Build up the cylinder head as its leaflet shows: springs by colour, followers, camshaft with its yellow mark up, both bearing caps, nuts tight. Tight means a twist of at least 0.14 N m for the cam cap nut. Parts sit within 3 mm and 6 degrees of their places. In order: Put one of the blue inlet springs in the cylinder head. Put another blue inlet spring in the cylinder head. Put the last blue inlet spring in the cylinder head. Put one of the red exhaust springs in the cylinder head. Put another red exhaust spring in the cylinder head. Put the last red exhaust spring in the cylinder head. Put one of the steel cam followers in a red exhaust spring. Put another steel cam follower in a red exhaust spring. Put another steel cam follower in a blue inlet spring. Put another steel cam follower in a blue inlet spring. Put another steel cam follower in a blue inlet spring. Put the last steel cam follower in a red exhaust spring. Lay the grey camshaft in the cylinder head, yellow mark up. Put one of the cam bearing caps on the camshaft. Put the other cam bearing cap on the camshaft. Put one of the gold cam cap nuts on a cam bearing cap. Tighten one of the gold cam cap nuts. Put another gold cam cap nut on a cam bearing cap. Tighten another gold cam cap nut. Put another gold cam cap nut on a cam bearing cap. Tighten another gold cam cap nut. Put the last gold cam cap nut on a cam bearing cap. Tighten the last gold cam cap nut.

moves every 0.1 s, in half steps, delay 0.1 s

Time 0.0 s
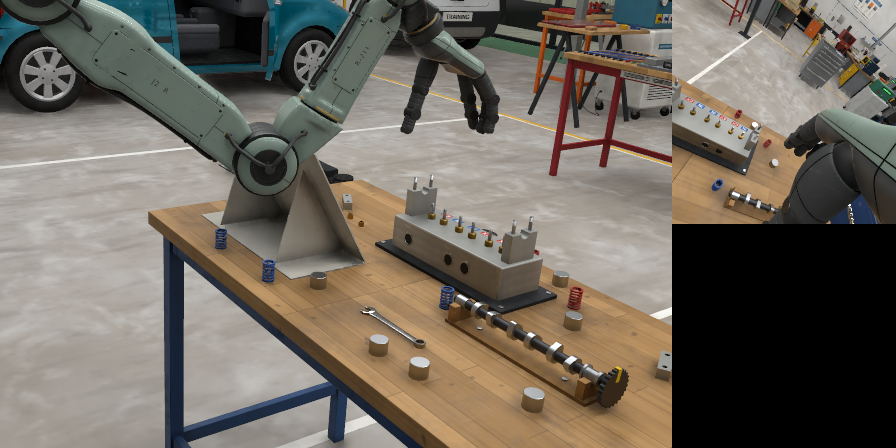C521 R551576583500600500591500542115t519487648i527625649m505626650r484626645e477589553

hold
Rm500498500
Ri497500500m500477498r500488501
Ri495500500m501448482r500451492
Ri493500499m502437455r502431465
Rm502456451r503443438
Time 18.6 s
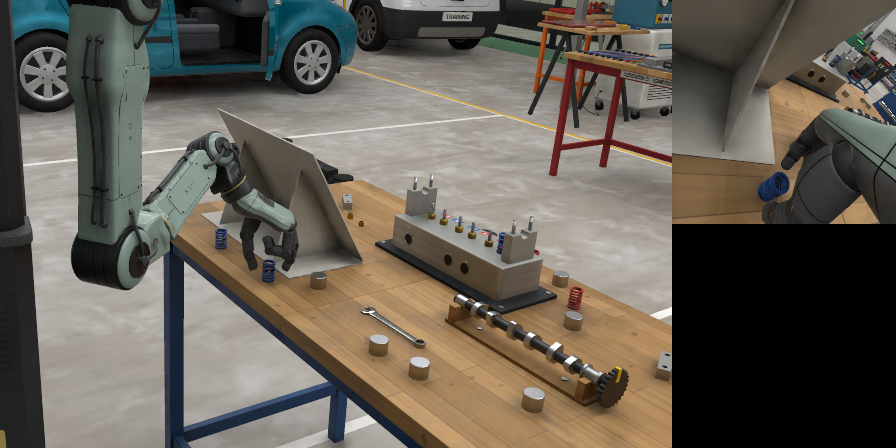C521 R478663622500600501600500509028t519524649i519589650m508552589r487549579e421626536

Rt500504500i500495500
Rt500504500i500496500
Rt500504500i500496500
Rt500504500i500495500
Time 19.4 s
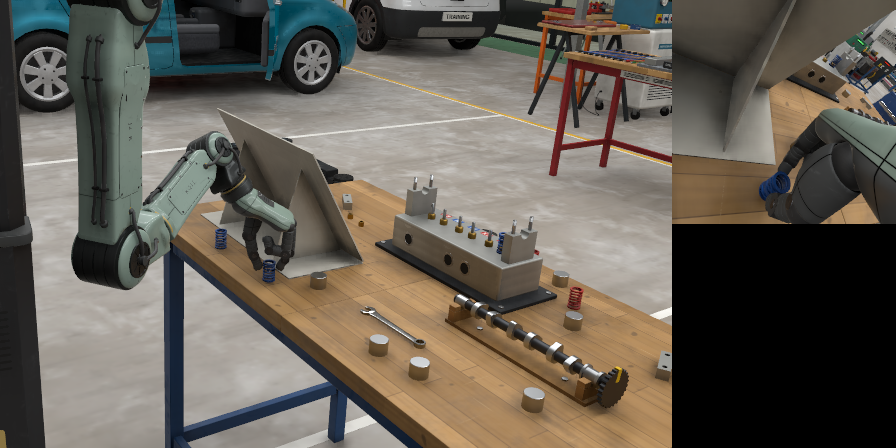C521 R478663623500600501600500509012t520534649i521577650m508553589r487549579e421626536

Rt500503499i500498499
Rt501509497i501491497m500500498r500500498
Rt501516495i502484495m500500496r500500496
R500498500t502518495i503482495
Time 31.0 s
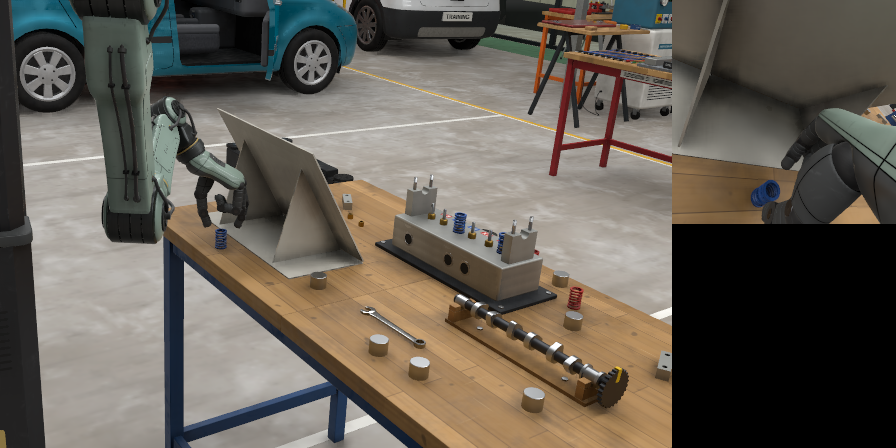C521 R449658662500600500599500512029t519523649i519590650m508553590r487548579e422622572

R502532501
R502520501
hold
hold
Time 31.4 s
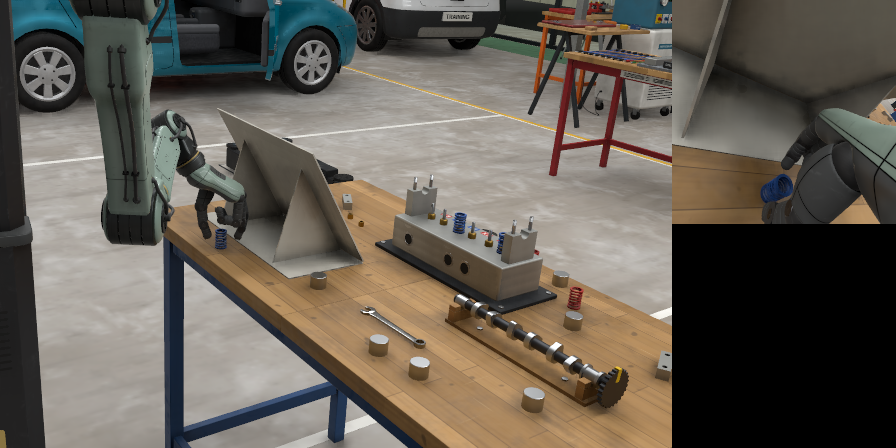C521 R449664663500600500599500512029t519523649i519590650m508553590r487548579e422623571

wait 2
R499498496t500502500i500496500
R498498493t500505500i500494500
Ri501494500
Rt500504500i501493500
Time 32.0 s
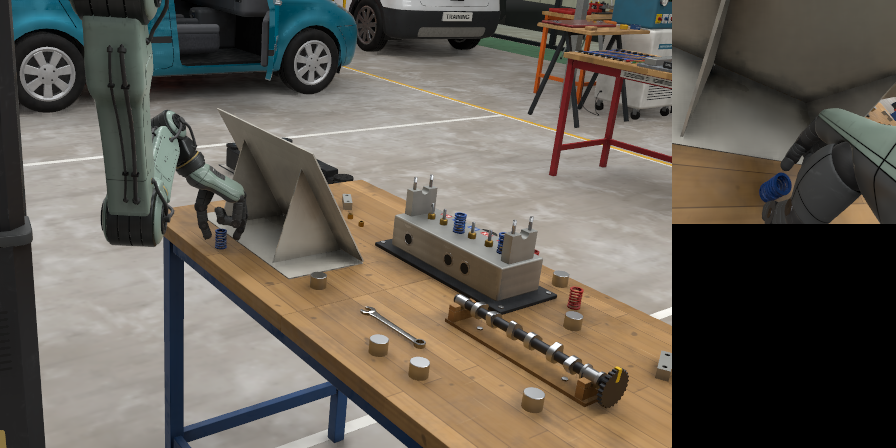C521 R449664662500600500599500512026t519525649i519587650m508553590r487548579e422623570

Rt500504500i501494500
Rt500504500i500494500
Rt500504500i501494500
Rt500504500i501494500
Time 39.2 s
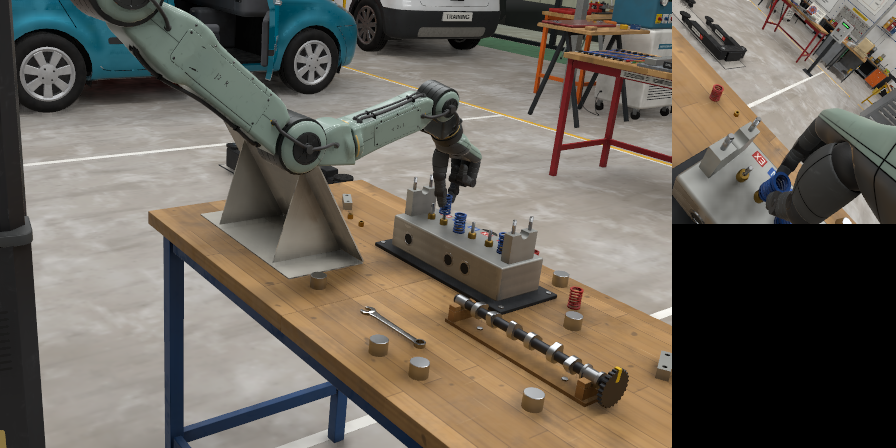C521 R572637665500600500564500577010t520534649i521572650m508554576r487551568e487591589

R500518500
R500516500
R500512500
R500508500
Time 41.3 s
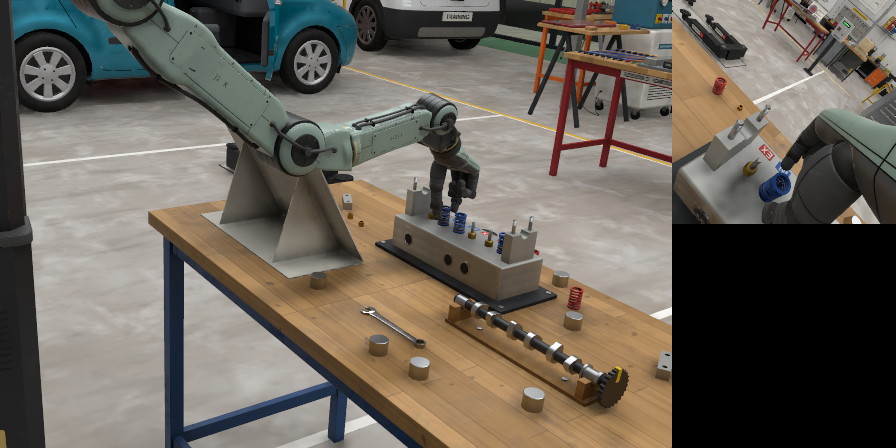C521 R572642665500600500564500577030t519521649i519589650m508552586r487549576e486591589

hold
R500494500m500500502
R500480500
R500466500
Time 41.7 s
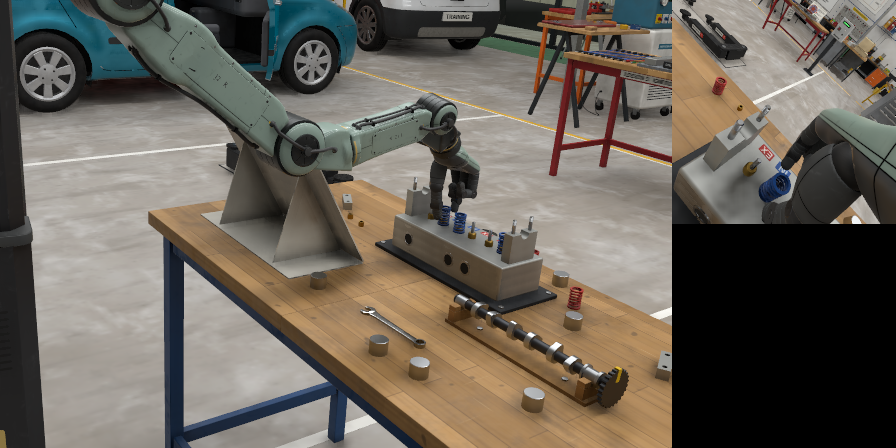C521 R572642665500600500564500577030t519522649i519589650m508552588r487548580e486591589

R501454498
R501452498
R500458500
R499474502m499500501
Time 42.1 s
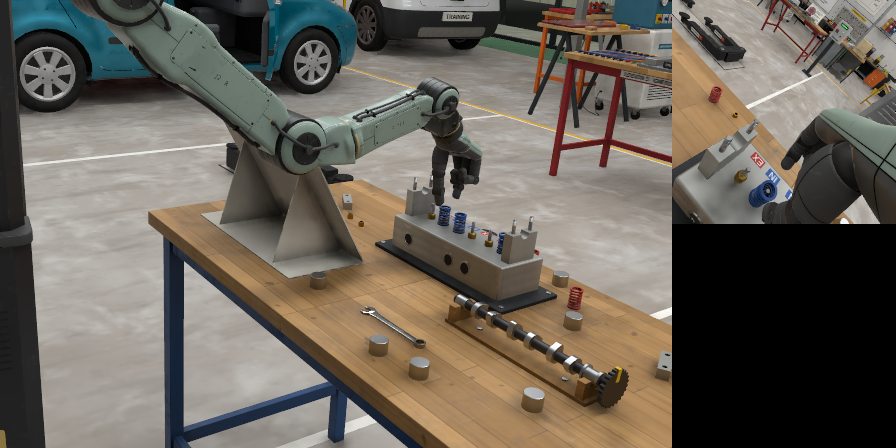C521 R572633665500600500564500577029t519522649i519589650m508552589r487548580e487590589

R499490502
hold
hold
B504500500
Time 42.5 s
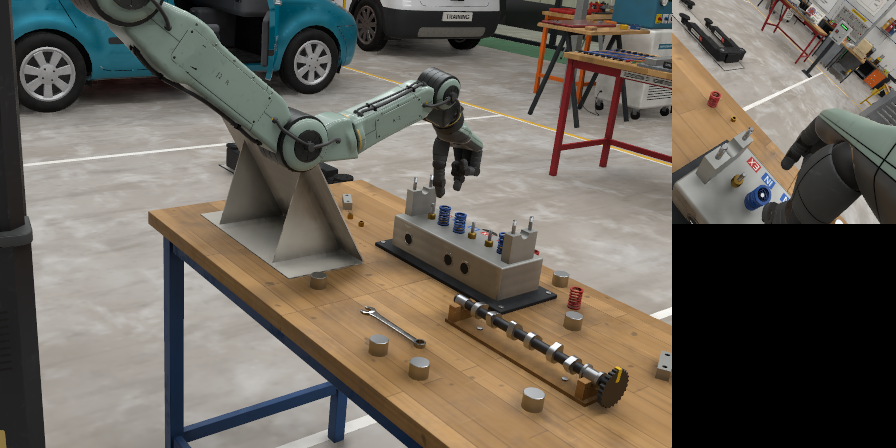C521 R572630665500600500564500577029t519522649i519589650m508552590r487548580e487590590

B515500500
B529500500
B540500500
B544500500
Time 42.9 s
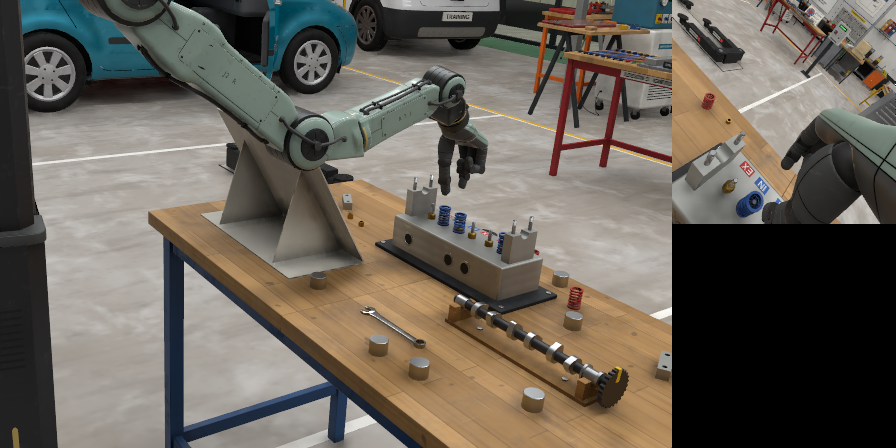C521 R576629667501600500564499577029t519522649i519589650m508552590r487548580e493590592

B541500500
B532500500
B519500500
hold
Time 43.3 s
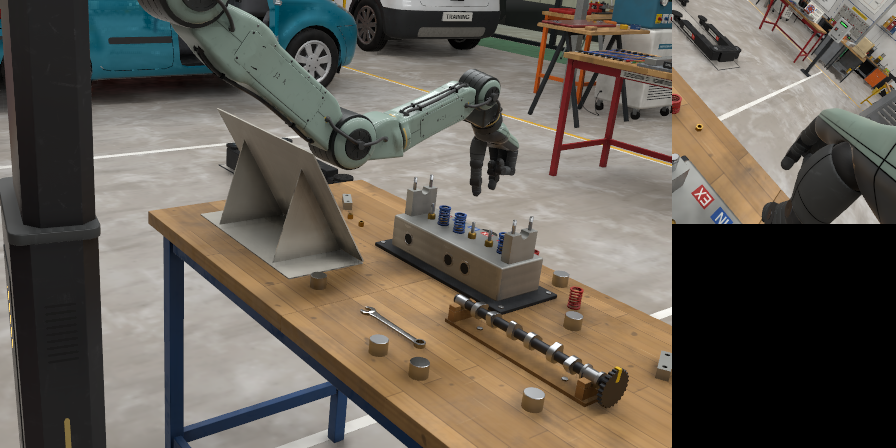C521 R594631676499600500564500577029t519522649i519589650m508552590r487548580e509589599

hold
hold
hold
hold
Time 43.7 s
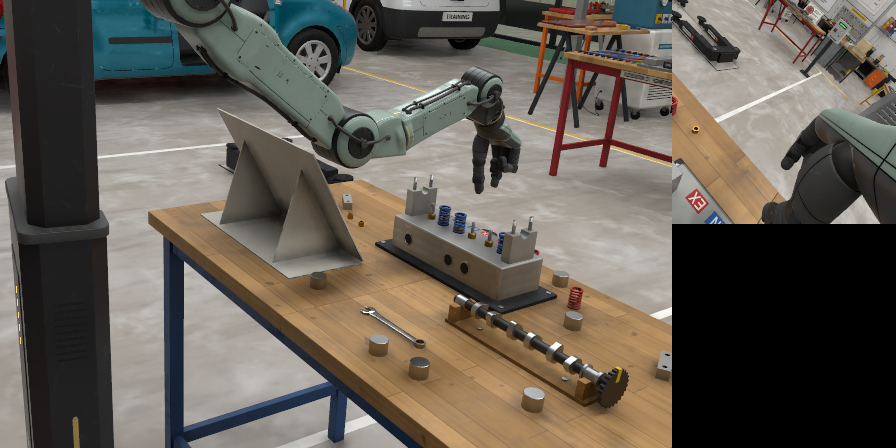C521 R594629676500600500564500577029t519522649i519589650m508552590r487548580e510589600

hold
hold
hold
R497498514
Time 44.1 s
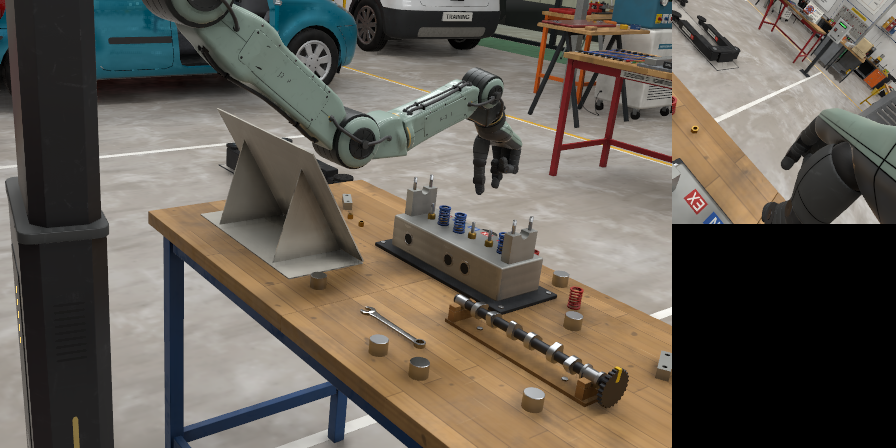C521 R595630676500600500564500577029t519522649i519589650m508552590r487548580e510590600

R498500531
R493500550
R486498569
R479498584
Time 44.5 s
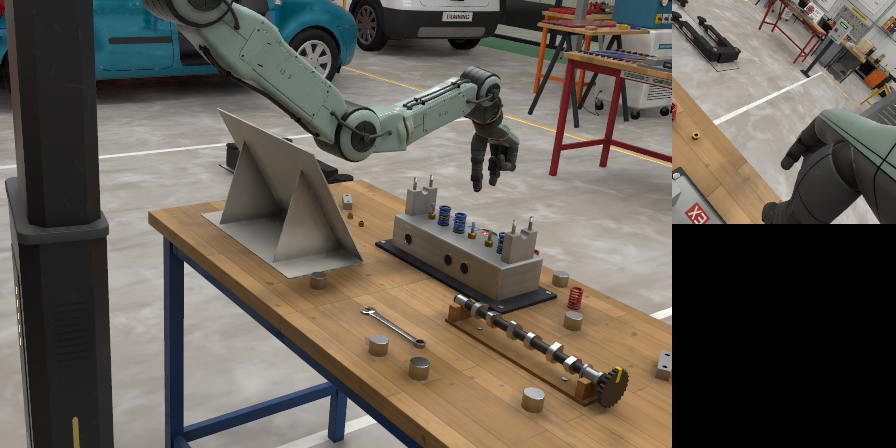C521 R594630682500600500564500577029t519522649i519589650m508552590r487548580e511586604

R474496592
R463498591
R453500585
R445500578
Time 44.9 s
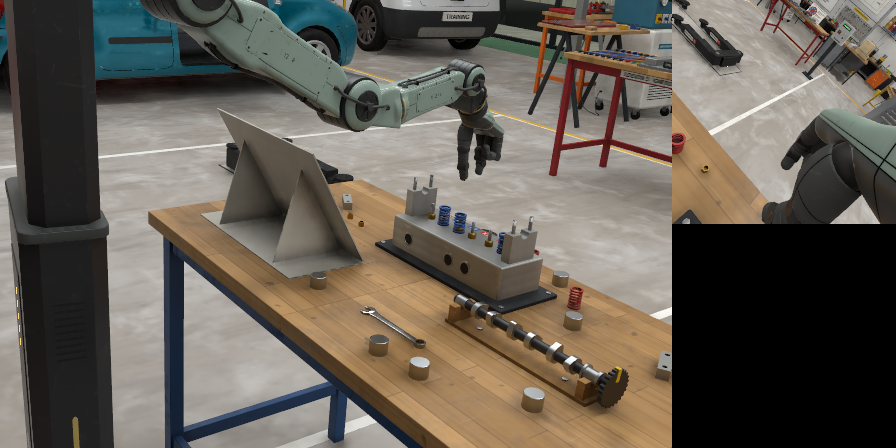C521 R588629701499600500564501577029t519522649i519589650m508552590r487548580e511575616

R440498574
R436498573
R434500572
R440498568
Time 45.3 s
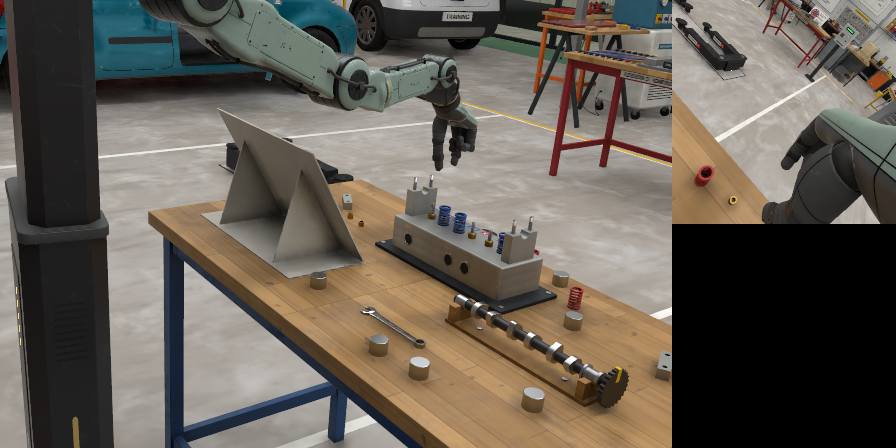C521 R575630718500600500564500577029t519522649i519589650m508552590r487548580e505568625

R448498556
R464498540
R477498528
R491498514
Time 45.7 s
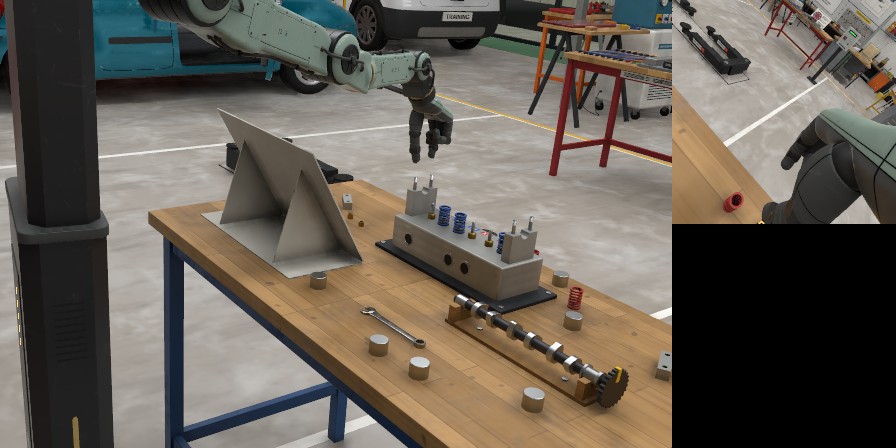C521 R564629730500600500564500577029t519522649i519589650m508552590r487548580e501557634

Re499496502
Re499510497
Re499504497
R500498500e501500498
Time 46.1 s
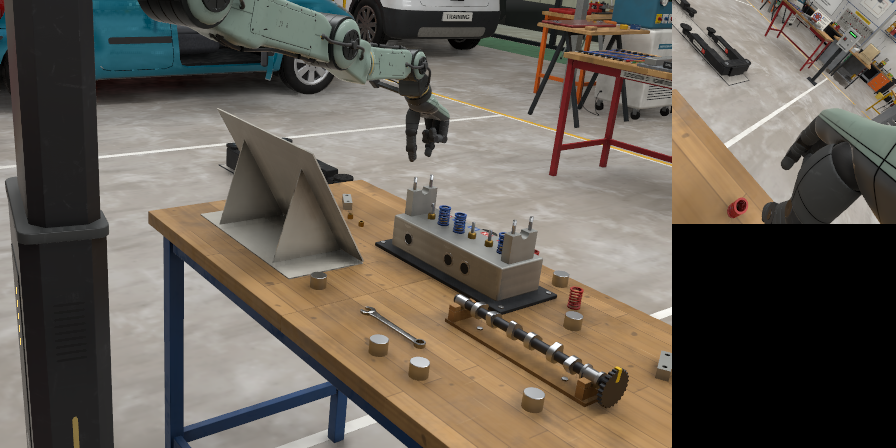C521 R563629732500600500564500577029t519522649i519589650m508552590r487548580e501553636

hold
R500504500
R500514500e500514500
R500526500e499534497
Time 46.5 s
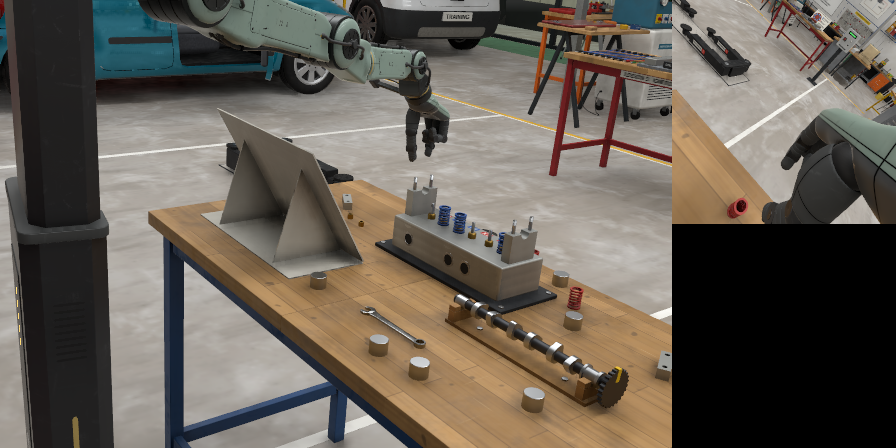C521 R563630732500600500564500577029t519522649i519589650m508552590r487548580e501552636

R500540500e500542500
R502546501e502536501
R500558500e502538501
R500554500e500542500
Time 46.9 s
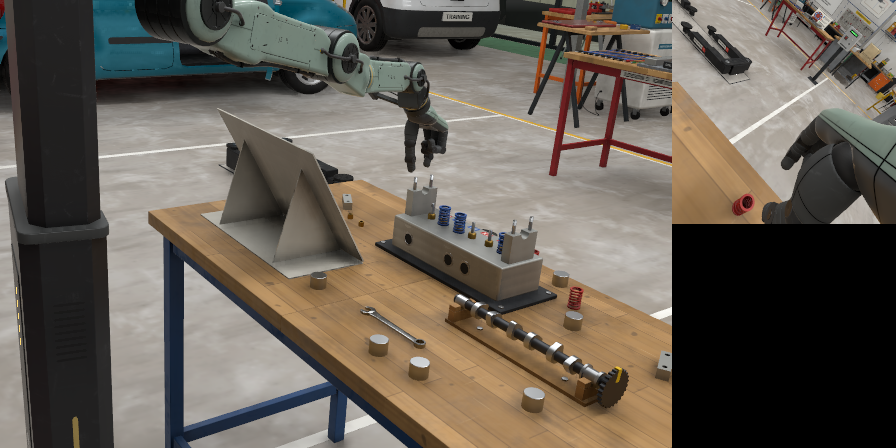C521 R563638732500600500564500577029t519522649i519589650m508552590r487548580e501560636

R501544503e500544500
R501542503e500544500
R500544500e500544500
R500544500e500546500
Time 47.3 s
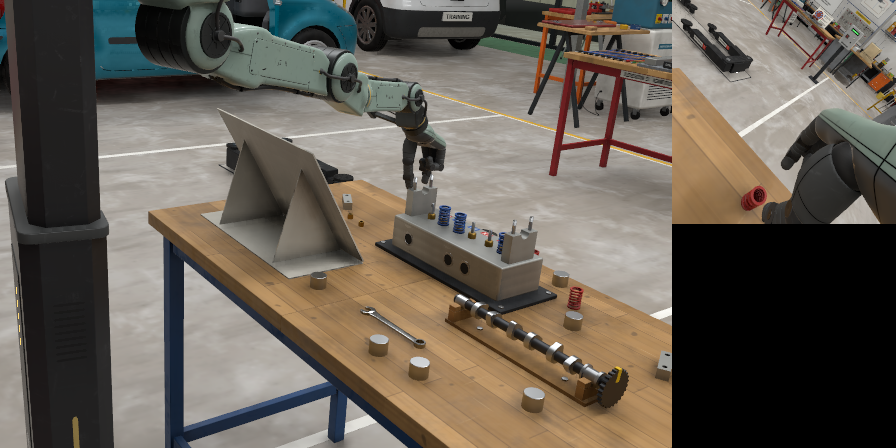C521 R563649732500600501564499577029t519522649i519589650m508552590r487548580e501569636

R502542501e500544500
R502546501e500544500
R502542501e500546500
R499532502e499554497
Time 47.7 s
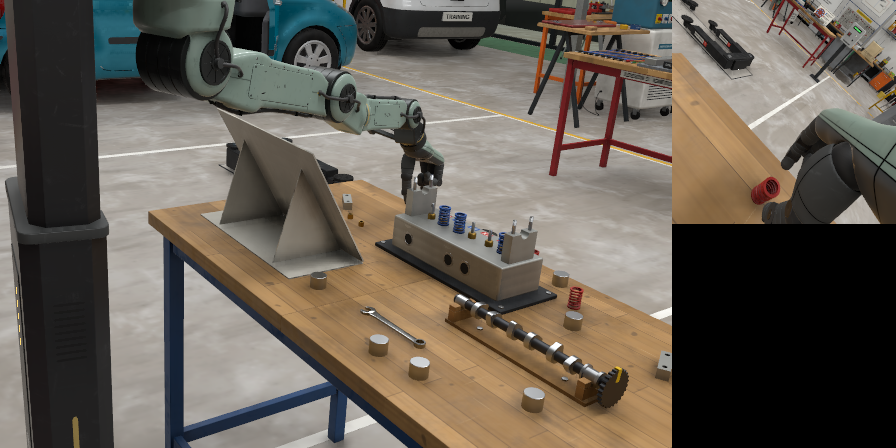C521 R563659732500600501564499577029t519522649i519589650m508552590r487548580e501579636

R499516502e499538497
Re500512500
Re500498500
hold
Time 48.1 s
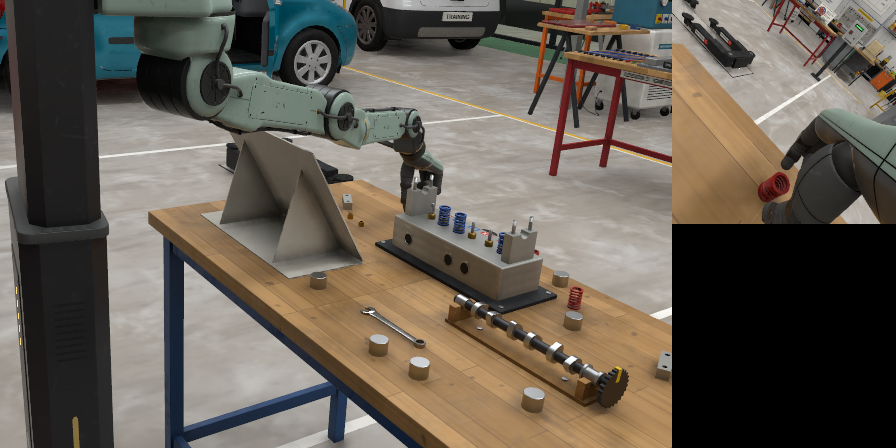C521 R563663732500600500564500577029t519522649i519589650m508552590r487548580e501587636

hold
hold
R500504500t500503500i500496500e502494501
R498504499t500505500i500494500e501488503
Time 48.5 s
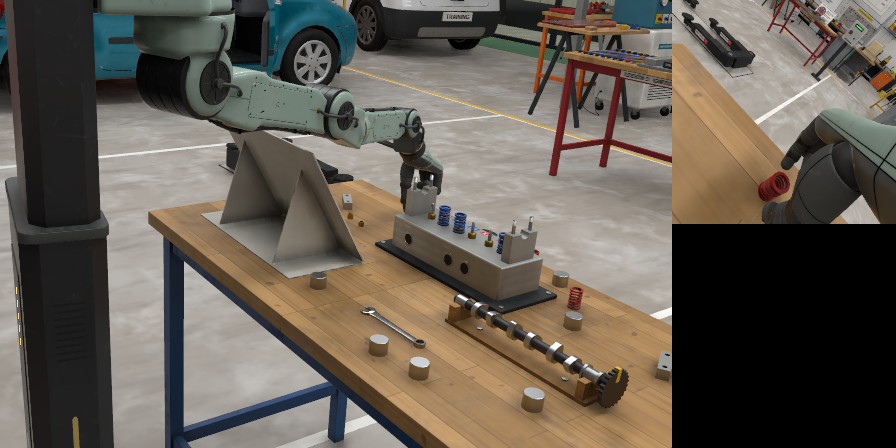C521 R563663732500600500564500577029t519522649i519589650m508552590r487548580e500587636

R498502499i500494500e501490503
Rt500504500i500494500
Rt500504500i500494500
Rt500504500i501494500
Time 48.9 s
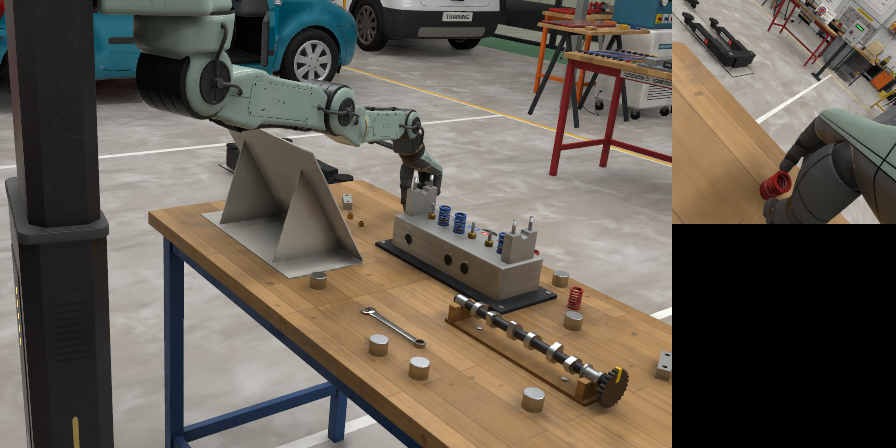C521 R562664732500600500564500577021t519527649i520583650m508552590r487548580e501585636

Rt500504500i501493500
Rt500504500i501494500
Rt500504500i500494500
Rt500505500
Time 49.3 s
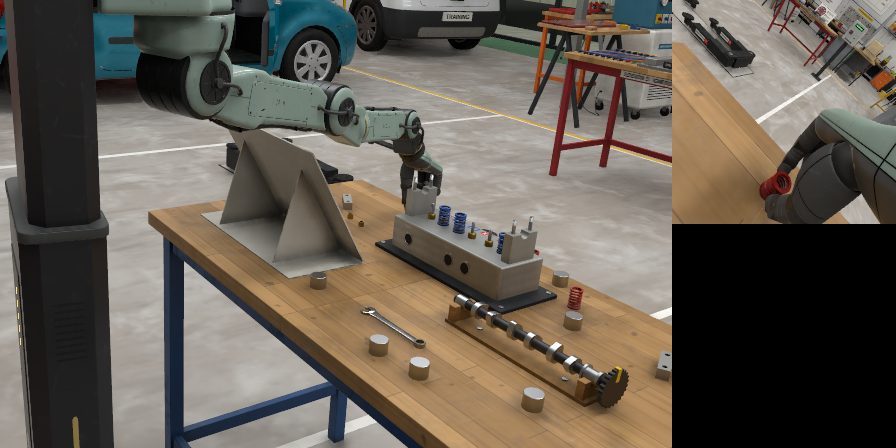C521 R562664732500600500564500577013t519532649i521576651m507552590r487548580e501585637

Rt500504499i500494498
Rt501511497i502488496m500500497r500500497
Rt502518495i503481493m501500496r500500496
Rt502519494
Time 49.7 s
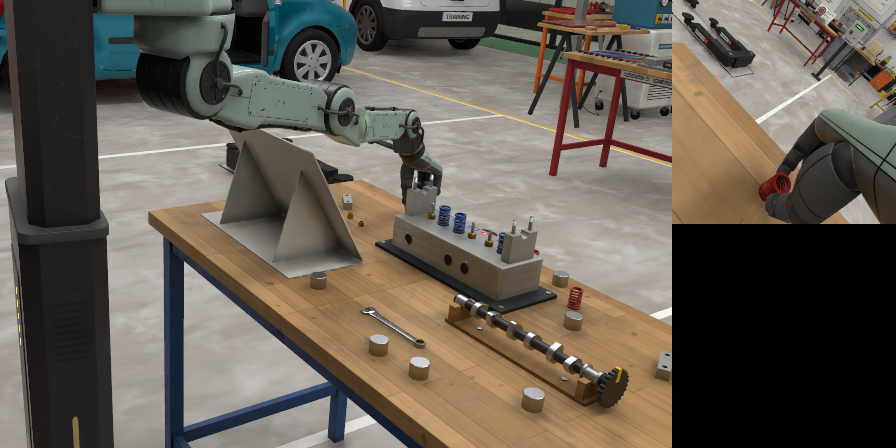C521 R562664732500600500564500577011t519533649i521573650m507552589r487548579e501585636

Rt502520494i503481493m500500496r500500497
Rm500500496r500500497
R500494500t503519495m500500496r500500497e500496500
R500482500m500500496r500501497e500482500
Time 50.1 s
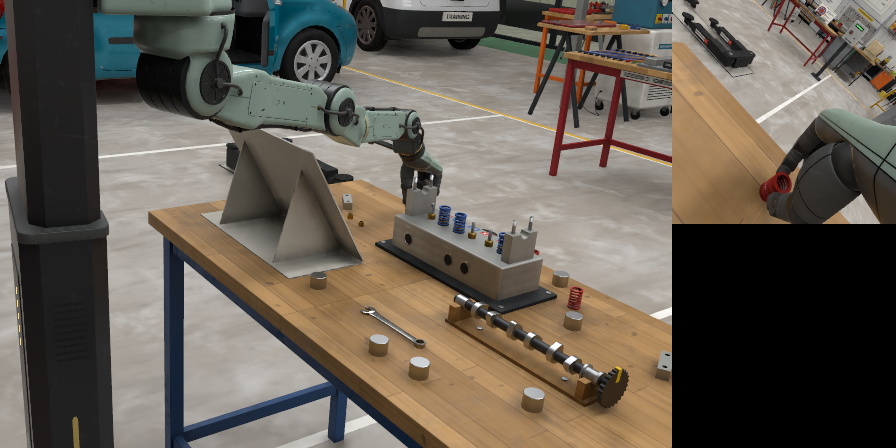C521 R562664732500600500564500577009t518534648i521572650m508553584r487549574e501585636

R500464500m500500496r500501497e500468500
R500452500e500458500
R499452497m500500497r500501497e500456500
R499460497e500458500
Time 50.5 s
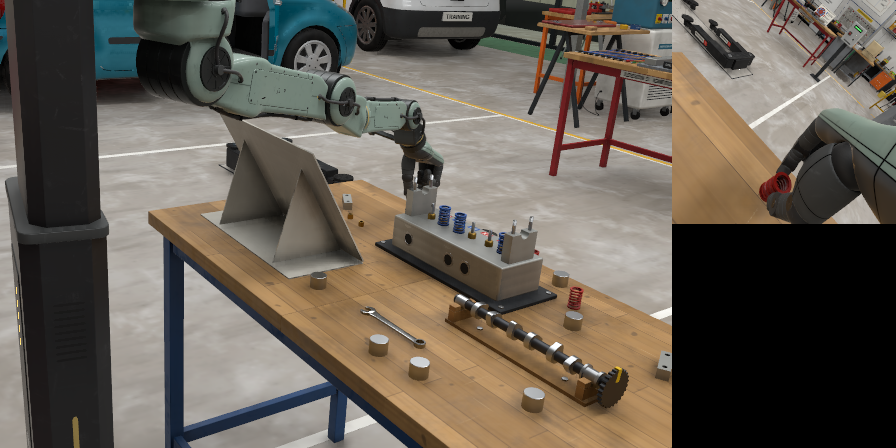C521 R562657732500600500564500577009t518534648i521572650m508553579r487550570e501579637

R500474500i503481494m500501498r500501498e500466500
R500490500e500484500
hold
hold
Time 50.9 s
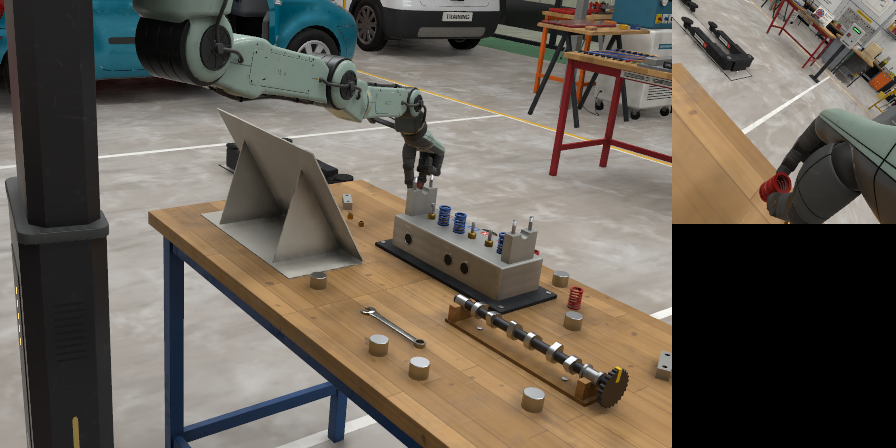C521 R562651732500600500564500577010t518534648i521572650m508554576r487551568e501572637

hold
hold
R510496491e500532487
R524492481
R538488465
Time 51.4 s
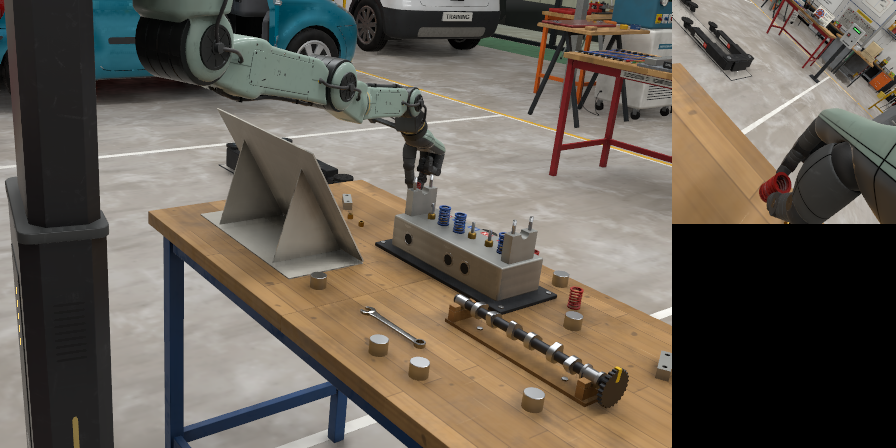C521 R563650732500600500564500577010t518534648i521572650m508554576r487551568e501575636

R551480452502500501500t504520495r500501499
R559478440
R566474434
R563472429
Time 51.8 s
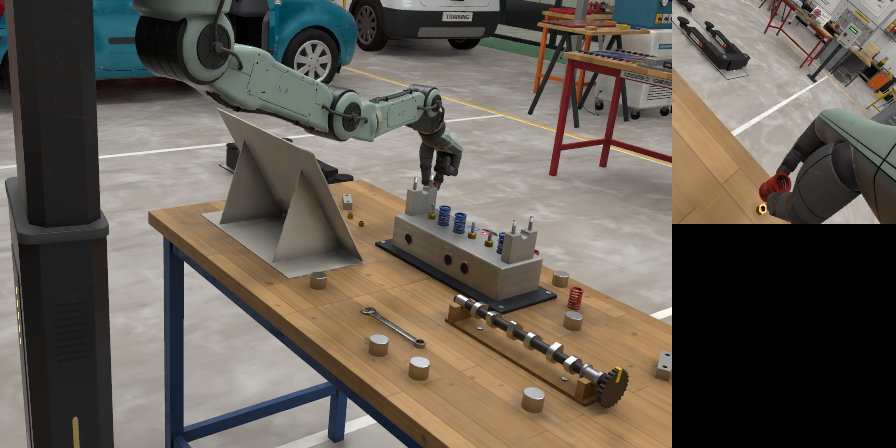C521 R574647722500600501564499577010t519534648i521572650m508554576r487552567e504586628

R558468425
R547462421500502500500
R535456419500504500500
R520454420497506501500
